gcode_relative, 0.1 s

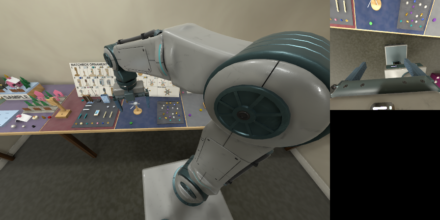R 365 197 347, 0 0 -100, 0 -100 0, 110. Base. Camera 0 134 712, 65 -14 -75, -21 -98 0

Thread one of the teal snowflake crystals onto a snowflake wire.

M100 (base) 2.5 0.0 0.0
